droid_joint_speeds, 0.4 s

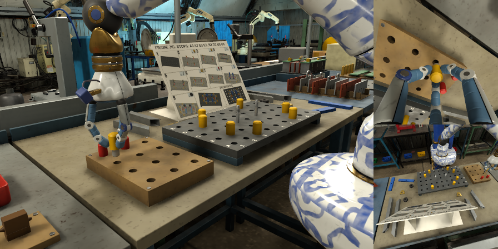R joints -31 41 9 74 -7 65 41, 504 333 84, 0 0 -100, 100 0 0, 18, tips 0 -17 146, 16 10 146, -13 8 146. Torso joints 506. Base. Camera -33 635 298, 69 -66 -29, -70 -72 -2

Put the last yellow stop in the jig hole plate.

[0.09, -0.22, 0.01, -0.02, 0.04, 0.24, -0.10, 0.98, 0.000, 0.011, -0.008, -0.013, -0.009, -0.015, 0.015, -0.008, -0.013, 0.000, 0.000, 0.000, 0.000]
